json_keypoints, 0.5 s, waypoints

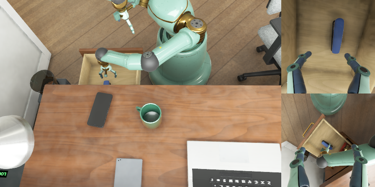R 356 -29 437, 0 0 -100, 0 100 0, 83, tips 0 -50 96, 0 49 97. L 525 -49 157, 15 10 -98, 76 -64 5, 62, tips 0 37 96, 0 -36 97. Camera 695 567 1202, -20 -36 -91, -74 66 -10
{"right": {"points": [356.7, -29.0, 557.0, 356.4, -80.7, 437.1, 356.3, 22.5, 437.0], "thumb": [0.0, -49.5, 96.4], "index": [0.0, 49.0, 96.9]}, "left": {"points": [507.5, -61.0, 275.0, 556.6, -75.0, 159.0, 493.9, -22.2, 155.1], "thumb": [0.0, 36.8, 96.5], "index": [0.0, -36.3, 96.7]}}

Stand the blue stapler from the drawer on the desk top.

{"right": {"points": [356.8, -29.2, 557.2, 356.4, -80.8, 437.3, 356.3, 22.4, 437.2]}, "left": {"points": [551.8, -73.9, 192.7, 600.4, -87.2, 76.4, 537.6, -35.3, 72.8], "thumb": [0.0, 36.8, 96.4], "index": [0.0, -35.7, 96.3]}}
